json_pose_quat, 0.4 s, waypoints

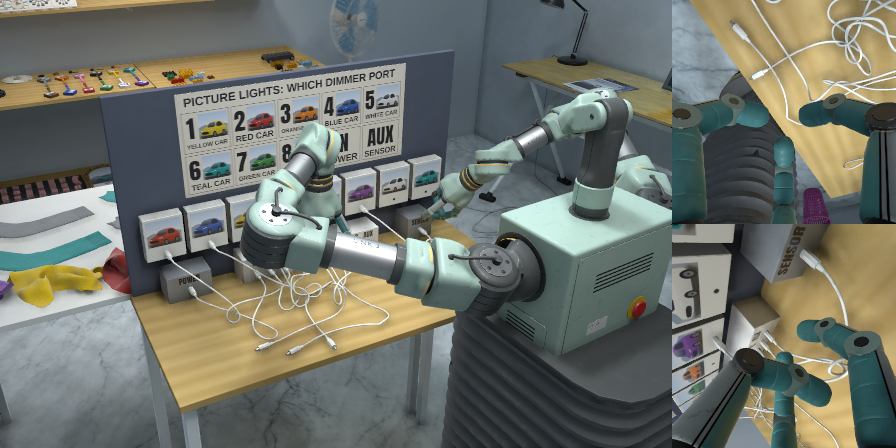R 572 -95 128, 61 26 -75, -79 17 -59, 32, tips 0 29 102, 18 11 146, -19 11 146. L 421 326 208, 0 1 -100, 100 -3 0, 28, tips 0 22 132, 19 -11 132, -19 -11 132. Base. Camera -650 927 924, 76 -46 -47, -51 -86 0
{"right": {"position": [0.572, -0.095, 0.128], "rotation": [0.335, -0.633, 0.687, -0.121], "gripper": 0.032, "thumb": [0.000, 0.029, 0.102], "index": [0.018, 0.011, 0.146], "middle": [-0.019, 0.011, 0.146]}, "left": {"position": [0.421, 0.326, 0.208], "rotation": [0.003, -0.718, -0.696, -0.002], "gripper": 0.028, "thumb": [0.000, 0.022, 0.132], "index": [0.019, -0.011, 0.132], "middle": [-0.019, -0.011, 0.132]}, "base": [0.000, 0.000, 0.000]}

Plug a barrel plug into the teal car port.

{"right": {"position": [0.514, -0.022, 0.199], "rotation": [0.457, -0.616, 0.637, 0.082]}, "left": {"middle": [-0.019, -0.011, 0.133]}}
